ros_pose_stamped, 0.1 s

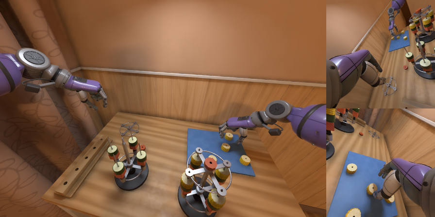R 499 -317 95, 0 0 -100, 62 79 0, 50, tips 15 14 124, 23 79 125, 7 79 125, -10 40 66. L 524 261 261, 13 -10 -99, -36 92 -14, 10, tips 15 -29 124, 15 -65 125, 7 -43 74, -10 -40 66. Base. Camera 116 0 533, 82 0 -57, 0 -100 0
right_pose: {position: {x: 0.4989, y: -0.3170, z: 0.0952}, orientation: {x: -0.327, y: -0.945, z: 0.000, w: 0.002}}
right_gripper: {position: 0.0498}
right_thumb: {thumb_x: 0.0149, thumb_y: 0.0144, thumb_z: 0.1244}
right_index: {index_x: 0.0233, index_y: 0.0790, index_z: 0.1254}
right_middle: {middle_x: 0.0066, middle_y: 0.0794, middle_z: 0.1249}
right_ring: {ring_x: -0.0099, ring_y: 0.0404, ring_z: 0.0656}
left_pose: {position: {x: 0.5241, y: 0.2612, z: 0.2613}, orientation: {x: -0.188, y: 0.979, z: -0.061, w: 0.055}}
left_gripper: {position: 0.0096}
left_thumb: {thumb_x: 0.0150, thumb_y: -0.0294, thumb_z: 0.1243}
left_index: {index_x: 0.0152, index_y: -0.0647, index_z: 0.1255}
left_middle: {middle_x: 0.0065, middle_y: -0.0433, middle_z: 0.0740}
left_ring: {ring_x: -0.0098, ring_y: -0.0403, ring_z: 0.0661}
base: {forward: 0.0000, left: 0.0000, turn_left: 0.000}

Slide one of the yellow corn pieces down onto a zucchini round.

right_pose: {position: {x: 0.5000, y: -0.3170, z: 0.0777}, orientation: {x: -0.328, y: -0.945, z: 0.002, w: 0.000}}
right_gripper: {position: 0.0500}
right_thumb: {thumb_x: 0.0149, thumb_y: 0.0142, thumb_z: 0.1244}
right_index: {index_x: 0.0233, index_y: 0.0791, index_z: 0.1255}
right_middle: {middle_x: 0.0065, middle_y: 0.0795, middle_z: 0.1249}
right_ring: {ring_x: -0.0099, ring_y: 0.0404, ring_z: 0.0657}
left_thumb: {thumb_x: 0.0151, thumb_y: -0.0286, thumb_z: 0.1250}
left_index: {index_x: 0.0152, index_y: -0.0648, index_z: 0.1251}
left_middle: {middle_x: 0.0065, middle_y: -0.0434, middle_z: 0.0742}
left_ring: {ring_x: -0.0099, ring_y: -0.0403, ring_z: 0.0655}
